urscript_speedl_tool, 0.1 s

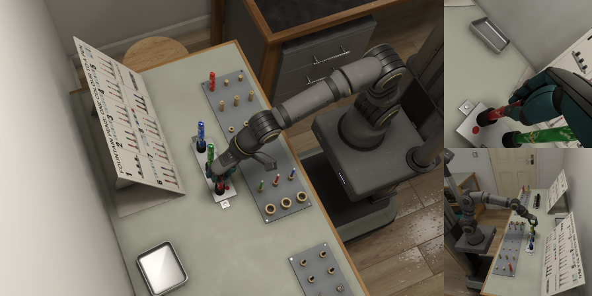R 37 1189 479, -1 100 -1, -92 -1 -39, 3, tips 15 32 104, 17 48 104, 3 47 104. Base. Camera 2148, 3 90 43, 100 -3 0

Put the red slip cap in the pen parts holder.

speedl(in_tool([0.005, 0.003, 0.004, 0.00, 0.00, 0.39]), a=5)
rq_move(255)
set_thumb([0.000, 0.000, 0.000])
set_index([0.000, 0.000, 0.000])
set_middle([0.000, 0.000, 0.000])
set_base([0.000, 0.000, 0.00])
